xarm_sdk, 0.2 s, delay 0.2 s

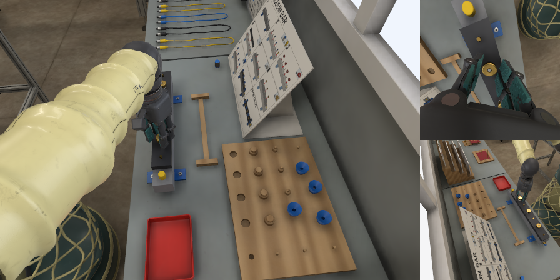R 602 -233 102, 0 0 -100, -45 89 0, 35. Camera 485 -692 668, 31 52 -80, 84 -54 -3
arm.set_servo_cartesian([601.6, -233.4, 102.1, 179.8, -0.1, -153.1])
arm.set_gripper_position(267)

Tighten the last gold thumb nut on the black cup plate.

arm.set_servo_cartesian([601.8, -233.8, 102.5, 179.8, 0.0, -153.2])
arm.set_gripper_position(145)
